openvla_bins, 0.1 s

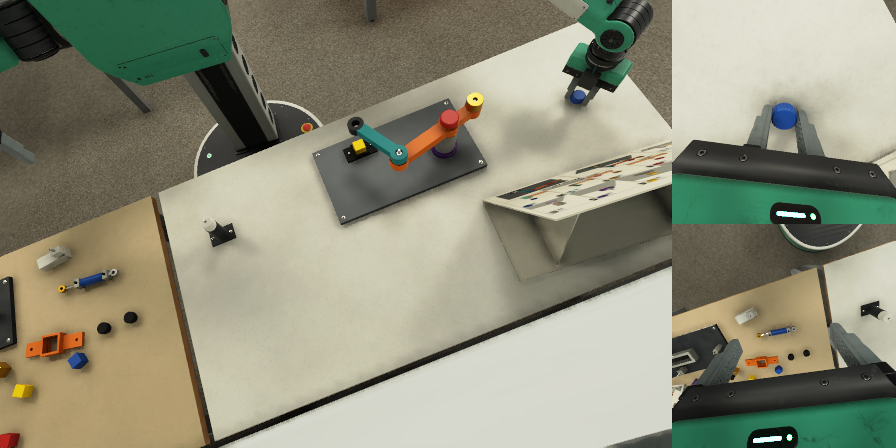R -610 -104 743, 14 33 93, 96 -26 -5, 110. L 558 -294 956, 14 34 93, 79 52 -31, 29. Camera 891, -14 -34 -93

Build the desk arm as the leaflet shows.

128 128 128 128 128 128 255 127 126 124 128 128 128 0
